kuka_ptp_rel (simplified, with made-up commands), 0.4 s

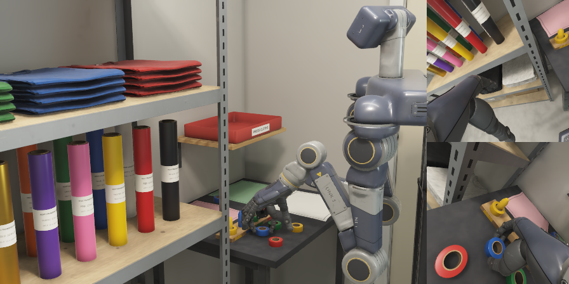R joints 27 -10 -19 113 3 -67 -10, 411 -216 784, 0 0 -100, 100 0 0, 39, tips 15 20 124, 24 74 125, 6 74 125, -9 41 58, -21 40 53. L joints -23 3 1 142 -14 -110 12, 334 141 946, 0 0 -100, -100 0 0, 96, tips 15 12 123, 21 -106 124, 4 -106 125, -13 -107 122, -28 -104 102. Torso joints 574. Base. Camera 116 1487 1490, 26 -94 -22, -97 -26 -2

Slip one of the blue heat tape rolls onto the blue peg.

R: PTP_REL {A1 -0.73, A2 7.42, A3 -0.58, A4 7.42, A5 0.79, A6 -14.27, A7 3.18}
R: GRIP(24.3)
R: SET_ring({ring_x -0.5, ring_y 2.3, ring_z -1.8})
R: SET_little({little_x -0.9, little_y 1.9, little_z -1.7})
